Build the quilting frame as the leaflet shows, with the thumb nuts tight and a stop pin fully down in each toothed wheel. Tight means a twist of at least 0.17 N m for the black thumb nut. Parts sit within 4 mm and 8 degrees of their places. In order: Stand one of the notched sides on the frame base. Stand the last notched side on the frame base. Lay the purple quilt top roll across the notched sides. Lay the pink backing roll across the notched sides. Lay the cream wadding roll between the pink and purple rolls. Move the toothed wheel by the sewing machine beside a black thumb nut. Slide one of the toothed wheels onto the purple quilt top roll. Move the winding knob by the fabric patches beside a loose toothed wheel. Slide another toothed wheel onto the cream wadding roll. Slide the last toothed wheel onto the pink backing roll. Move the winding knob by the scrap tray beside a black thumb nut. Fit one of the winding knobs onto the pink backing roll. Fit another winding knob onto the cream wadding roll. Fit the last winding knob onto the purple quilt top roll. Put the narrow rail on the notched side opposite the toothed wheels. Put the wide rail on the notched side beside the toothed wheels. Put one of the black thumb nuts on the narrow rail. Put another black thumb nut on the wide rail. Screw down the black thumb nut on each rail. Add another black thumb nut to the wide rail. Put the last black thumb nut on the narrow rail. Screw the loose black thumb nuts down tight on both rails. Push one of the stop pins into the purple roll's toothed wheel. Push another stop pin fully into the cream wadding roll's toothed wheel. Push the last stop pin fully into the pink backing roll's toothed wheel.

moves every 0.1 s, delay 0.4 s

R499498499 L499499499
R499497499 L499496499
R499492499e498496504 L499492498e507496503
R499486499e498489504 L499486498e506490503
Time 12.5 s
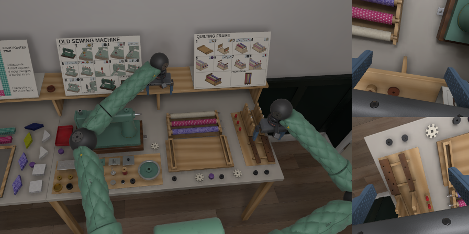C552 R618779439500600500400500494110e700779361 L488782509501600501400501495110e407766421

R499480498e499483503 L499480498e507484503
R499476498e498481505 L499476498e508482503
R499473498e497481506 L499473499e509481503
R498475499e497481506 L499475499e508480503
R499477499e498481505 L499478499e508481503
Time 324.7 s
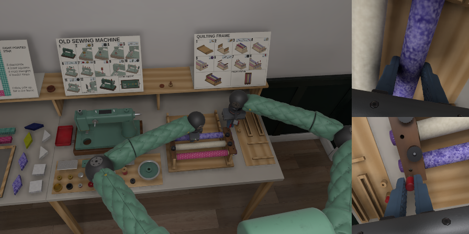C552 R585807478500600500401500489012e695746416 L532828472499598520490480598033e430770388

R500502500
hold
R499500500
hold
R499499499
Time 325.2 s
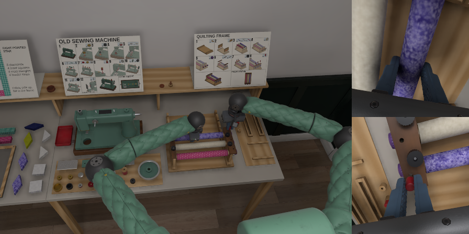C552 R585811477500600500401500489012e695748416 L532828472499598520490480598033e430770388

R500500498
hold
R500501499
R499502500
hold
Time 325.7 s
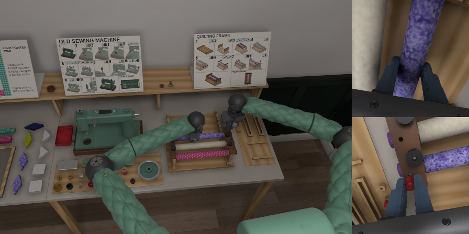C552 R585812477501600500401501489012e695749416 L532828472499598520490480598033e430770388

R500500499501500500500
hold
hold
hold
hold
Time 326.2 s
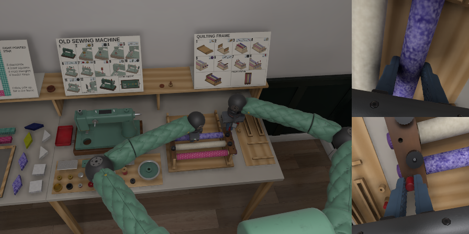C552 R585813477501600500401501489012e694749416 L532828472499598520490480598033e430770388

R499498500
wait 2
R499500500
R499503500
R500504500
R500503500
R500502500
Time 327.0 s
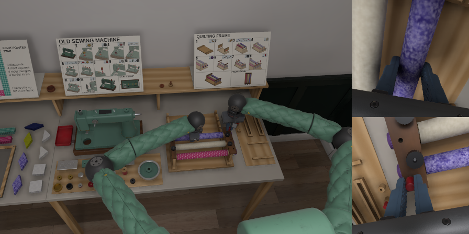C552 R585813477501600500401501489012e694749416 L532828472499598520490480598033e430770388

R499501499
R500501499
R500501499
hold
hold
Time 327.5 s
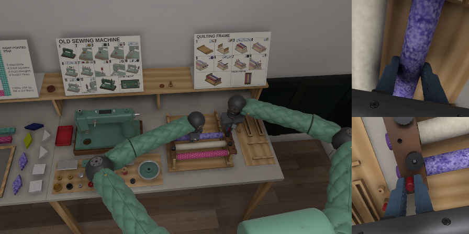C552 R584815477501600500401501489012e694750416 L532828472499598520490480598033e430770388

R500500499500500500514
hold
hold
hold
hold
hold
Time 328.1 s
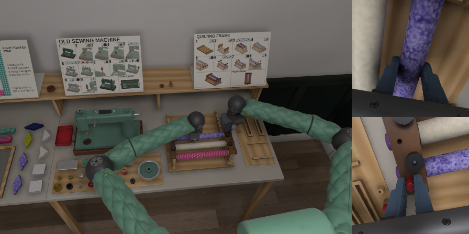C552 R584816477500600500401501489012e694751416 L532828472499598520490480598033e430770388

R499488500 L500499499500500500513
R501479503 L500498499
R510480513 L500489499
R521491524500500500503 L500480497
R526507533 L501478489496500500500
R526522536500500500506 L502482479491500499500
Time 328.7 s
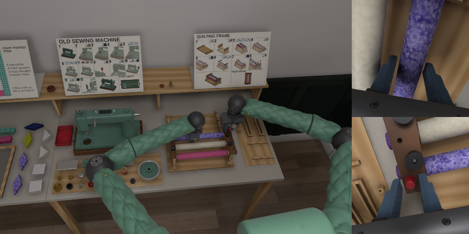C552 R584813478501600501401501489026e694750416 L532828472499598520490480598046e430770388

R523530535 L503490471488500499500
R522532534 L502497468487500499500e502502501
R522529532 L501506476490500499500e503505501
R521525529 L500513487495500499500
R518517521 L500517494498500500500
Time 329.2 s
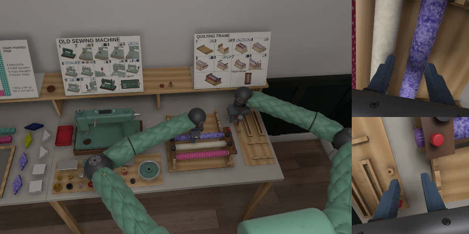C552 R595816493500600500401500489032e695750416 L533820466500599512490489599046e429767388

R514511514501500500504 L500516497
R507504506 L501510498
R502500501 L500503499
R500498499501500500497
L499498499500500500485
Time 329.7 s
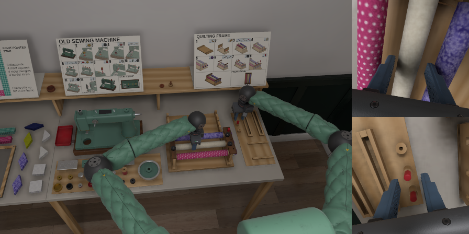C552 R606830509500600500401500489032e693757417 L533826458501600499490501600046e429769387

hold
hold
hold
hold
hold
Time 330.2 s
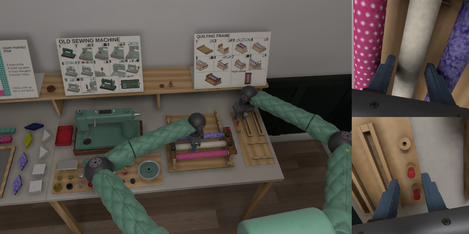C552 R608831510500600501401500489033e693757416 L534828457501600499490501600046e429771387

R499504499500500499497 L500499500504500500497
R498511500500500499504 L500499500508500500500
R498515499 L499499500510500501500
R499516499 L499499500511500501500
R500513499500500500500 L500500500510500501500
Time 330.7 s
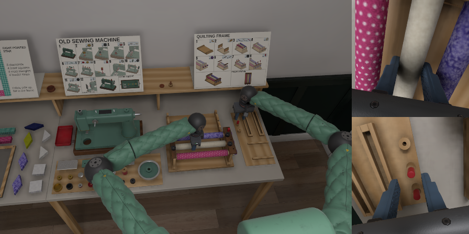C552 R608831510500600501401500489033e693757416 L534828457501600500490500600033e429771387

R500510499 L500500499508500500500
R500505499 L500500499504500500500
R500502498
hold
hold
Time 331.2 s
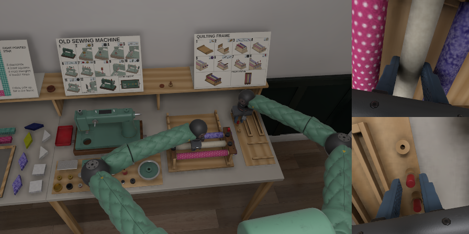C552 R607839510501600500401501489027e691761417 L534828458499598518490482598033e426771385

R499498499500500500480
hold
R500498499
hold
hold
hold
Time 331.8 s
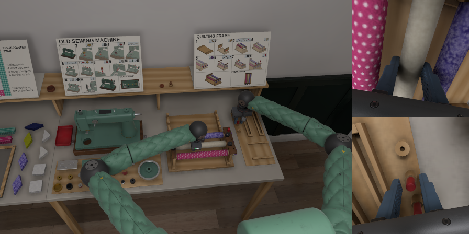C552 R607841510501600500401501489027e691762417 L534828458499598520490480598033e425771384

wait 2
R499490499
R498482498
R495478492
R492479484
R489475475
R487472467
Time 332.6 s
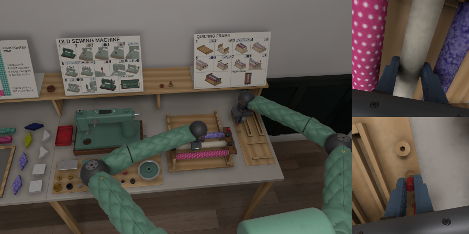C552 R607840510501600500401501489012e691762417 L534828458499598520490480598033e425771384

R487470461
R489470460e509489496
R490469461e507488497
R487470461e506491497
R486471461e503491499
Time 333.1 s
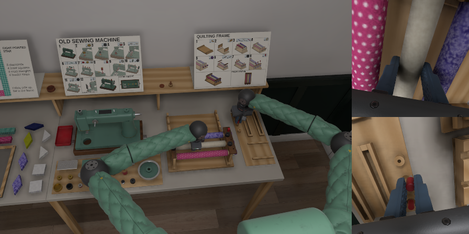C552 R603828500501600501401501489012e696756415 L534828458499598520490480598033e425771384

R483473462 L499500499
R478480463
R475488467
R478496475
R483499484
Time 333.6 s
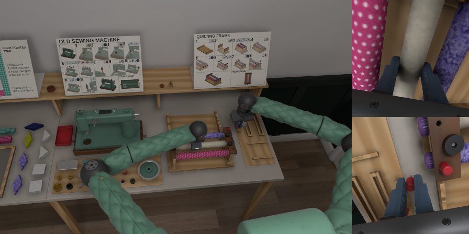C552 R597812479501600501401501489012e703749411 L534828458499598520490480598033e425771384

R491499492500500501500
hold
hold
hold
R501503497
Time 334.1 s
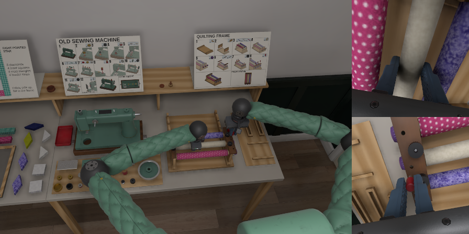C552 R586807464501600500401501489012e700747413 L534828458499598520490480598033e426772385

R503507495500500499500
R503508495
R501506497
R500504498
R501502499
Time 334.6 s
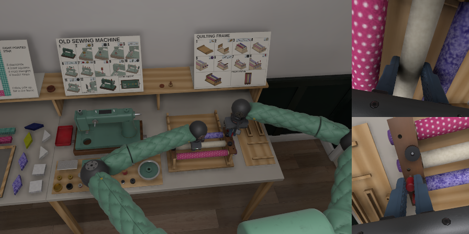C552 R586808464500600500401500489012e701748413 L534828458499598520490480598033e425772384

hold
R499500499
R499501499
R499501498
R500500498
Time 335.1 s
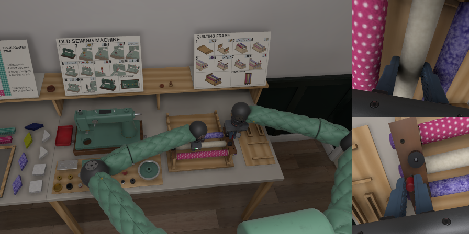C552 R587811462501600500401501489012e702749412 L534828458499598520490480598033e425772384

R501500498
R501501498
R501501499
R500501499
hold
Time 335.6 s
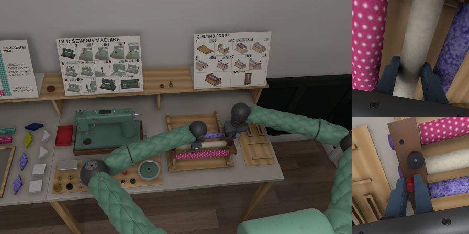C552 R587812462501600501401501489012e701750412 L533828458499598520490480598033e425772384

hold
hold
R500500499
R500502499
R500504499
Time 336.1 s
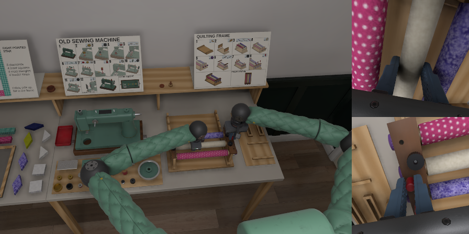C552 R587813462501600500401501489012e702750412 L534828458499598520490480598033e425772384

R500504499
R499502498
R499501498
R500501498
R500502499
hold
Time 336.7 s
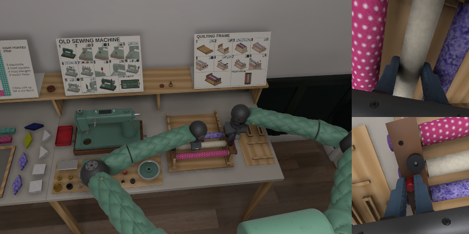C552 R587815462501600500401501489012e702751412 L534828458499598520490480598033e425772384

hold
R500502499499500500514
hold
hold
hold
hold
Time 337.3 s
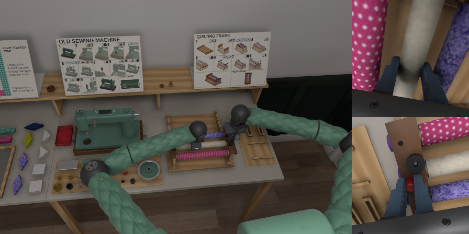C552 R587816462501600500401501489012e701752412 L533828458499598520490480598033e425772384

hold
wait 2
R500489499 L500500499500500500513
R502480502501500500500 L500498499e503499502
R510477513502500500500 L500490499e503495503
R519480524503500500504 L500481497e501491503
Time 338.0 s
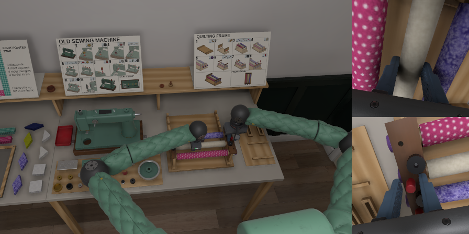C552 R587816462501600500401501489026e701752412 L533828458499598520490480598033e425772384

R523488535504500500500 L501478488496500500500e501493503
R522496540505500501500 L503482478491500499500
R520508542506500501500 L504489471488500499500
R516517541506500500500 L503497468487500499500
R512523542505500500500 L502508475490500499500
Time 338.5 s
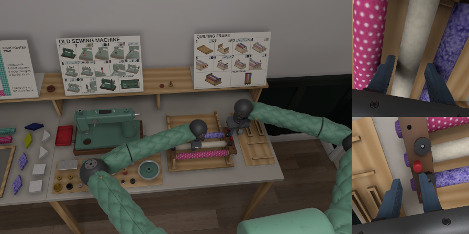C552 R591808468501600502401501489026e704748411 L533824458499598520490480598046e425769385

R508525542505500501503 L500517486495500499500
R508529544505500501500e480515511 L499520493
R506530544505500500500 L499516497499500500485
R505527541506500500500 L500509498
R505522535505500500500
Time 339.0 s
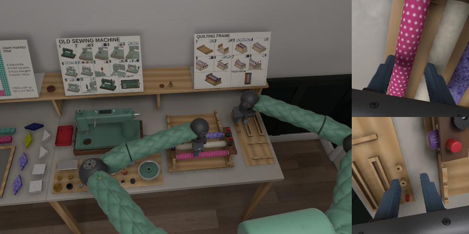C552 R600814491499599511401501489030e703750411 L535821444501600502490498599046e424769384

R505514527504500500500
R504508518503500500500
R502503508 L499499498500500500497
R500500502
R499499499 L500499499
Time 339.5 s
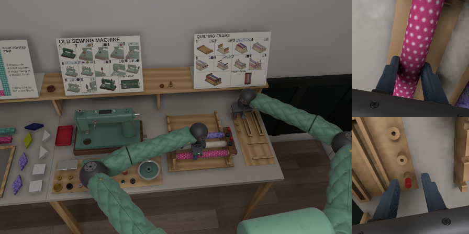C552 R604829514499598519401501489033e695757415 L535828443501600499490501599033e425772383

hold
hold
R501504503500500501497 L500500499504500500500
R502510506500500501504 L500500499507500501500
R502513507 L500499500510500501500
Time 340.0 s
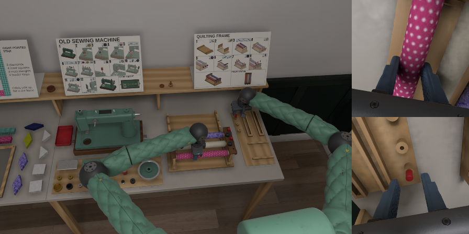C552 R605831519499598521401501489033e693758416 L535828443501600499490501599033e424773383

R502512507 L500499500511500501500
R501512505 L500499500510500501500e497499498
R500510503 L499499499507501500500
R500506501 L499499499504501500500
R500501500
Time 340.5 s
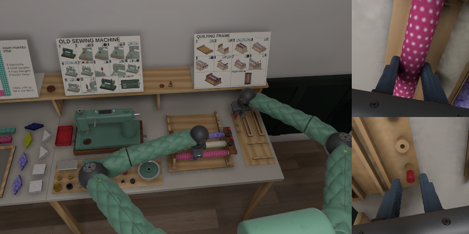C552 R606835521498598521401500489027e691760417 L535828443500600509490491599033e423772382

hold
R500498499500500500480 L500499499500500500500
hold
hold
hold
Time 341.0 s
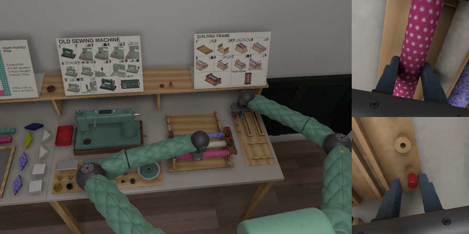C552 R607841523498598521401500489027e690763417 L535828443499598520490480598033e422772381

hold
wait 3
R501499499
hold
hold
R502490499
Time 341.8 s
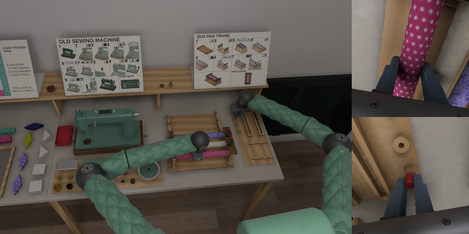C552 R606840523497598521401500489013e690763417 L535828443499598520490480598033e422772381

R501482496
R497478486
R492479474
R487477462
R486475454
R488476451
R491476450
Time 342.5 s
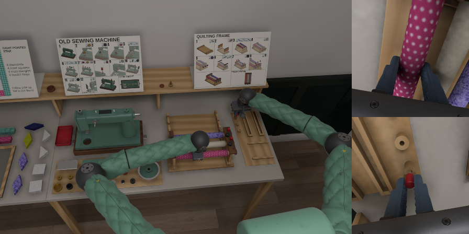C552 R606835521498598521401500489012e692760417 L535828443499598520490480598033e422772381

R496476450
R498474448e517489490
R498473447
R496474446
R493476446
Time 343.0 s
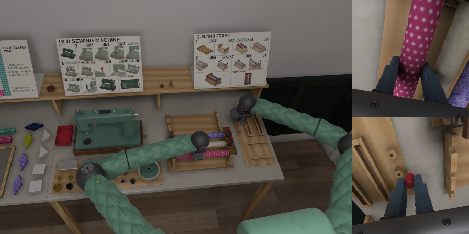C552 R600823498498598522401500489012e702755411 L535828443499598520490480598033e422772381

R489480448
R480486452
R474491458
R476495469500500499500
R482498480e487499510
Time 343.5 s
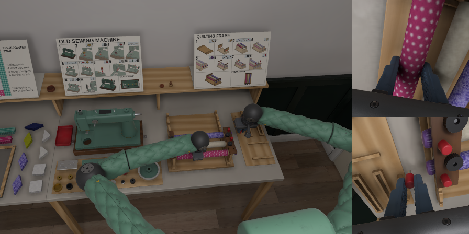C552 R599810470498598522401500489012e713749404 L535828443499598520490480598033e422772381

R491499491
hold
R500499499
hold
hold
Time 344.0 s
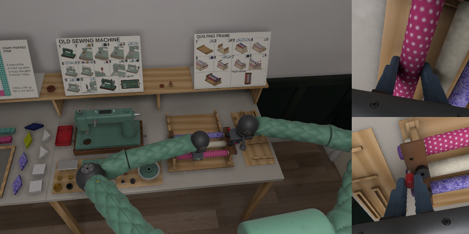C552 R589807452499598522401501489012e710747407 L535828443499598520490480598033e422772381

hold
R499502496497500501500
R499505494495500501500
R500507495495500500500
R500506496497500500500
R500504497
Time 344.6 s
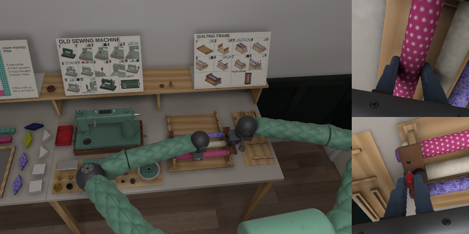C552 R588807451498598521401501489012e710747407 L535828443499598520490480598033e422772381

R500502499
hold
R499500500
R498500499
R498500498
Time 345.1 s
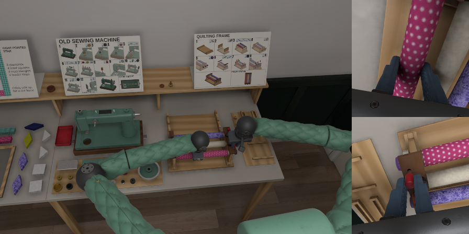C552 R588810449498599515401499489012e710749407 L535828443499598520490480598033e422772381

hold
R500500498
R500501499
R500503499
hold
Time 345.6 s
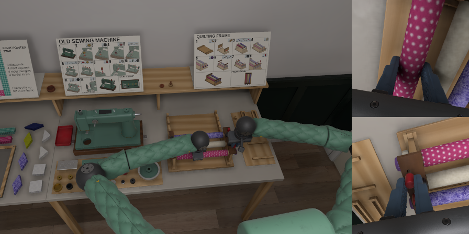C552 R587811449498599515401499489012e709749407 L535828443499598520490480598033e422772381

hold
hold
R500500499
R500502499
R500503500
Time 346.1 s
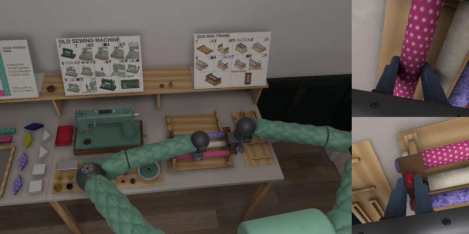C552 R588812449498599515401499489012e709750407 L535828443499598520490480598033e422772381

R499502500
R499501499
R500501499
R500502499
R500502499
R500501499
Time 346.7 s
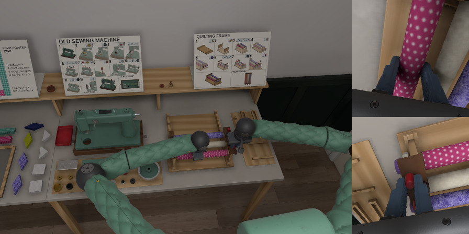C552 R588814450498599515401499489012e709751407 L535828443499598520490480598033e422772381

hold
hold
R499500499499500500515 L500499499500500500513
R499500499499500500513
hold
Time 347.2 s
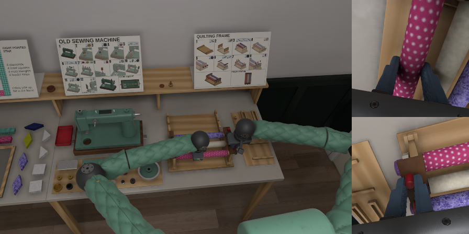C552 R588815450498599515401499489012e709751407 L535828443499598520490480598033e422772381

hold
hold
hold
hold
R500499499
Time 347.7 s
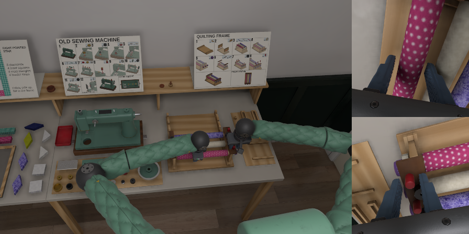C552 R588815450498599514401499489026e709752407 L535828443499598520490480598046e422772381

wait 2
R500497499 L499497499
R500490499 L500490500
R503482499 L500481500
R514477497 L498473497
R526476493 L493469492
R534477491 L484472483
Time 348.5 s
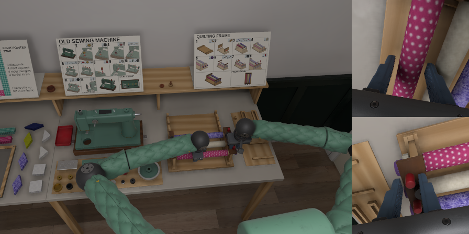C552 R588815450498599514401499489025e709752407 L535827443499598520490480598046e422772381

R535478490 L475476476e476487480
R527484492 L468477473e473486475
R517490495 L467476474e473487473
R508496497 L469479475
L472482479
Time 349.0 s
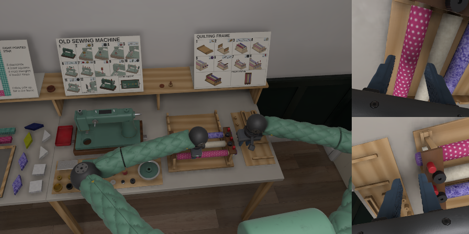C552 R600804447497599514401499489025e718747401 L530814439499598520490480598046e418766379

L479488483
L486492488
L493495493
hold
hold
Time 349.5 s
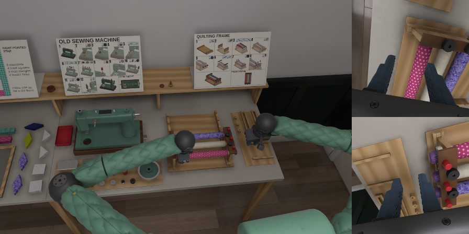C552 R606800446498599514401499489025e725745394 L515803426499598520490480597046e403759364

hold
hold
hold
hold
hold
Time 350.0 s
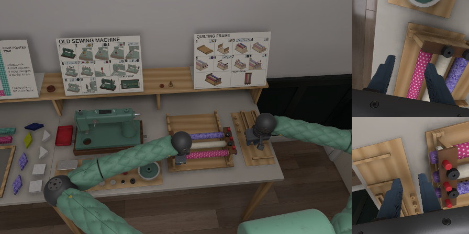C552 R606800446498599514401499489025e725745394 L512802424499598520490480598046e400758360

hold
hold
hold
hold
hold
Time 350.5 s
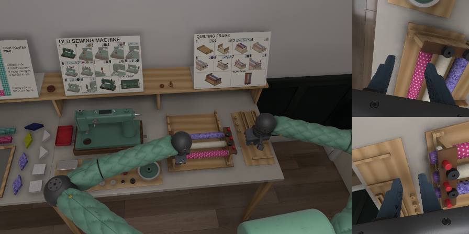C552 R606800446498599514401499489025e725745394 L512802424499598520490480598046e400758360

done
